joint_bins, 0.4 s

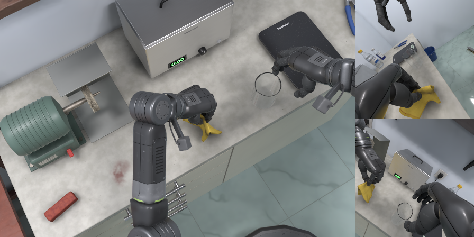R joints 111 48 -73 114 -105 83 -118, 494 -136 219, 12 14 -98, 98 13 14, 55, tips 15 12 124, 21 82 125, 4 82 125, -12 83 122, -28 85 109. L joints 79 18 -42 69 91 -94 -42, 552 54 101, -6 -11 -99, -3 99 -11, 0, tips 15 -35 125, 21 -50 125, 4 -48 125, -12 -47 122, -28 -49 110. Torso joints 237. Camera 244 265 1103, 32 -14 -94, -50 -87 -4

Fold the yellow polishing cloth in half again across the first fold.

128 128 128 128 128 128 128 148 128 128 128 128 128 128 128 128 128 128 128 128 128 128 128 103 146 153 137 150 137 107 0 128 128 128 128 128 128 128 128 128 128 128 128 128 128 128 128
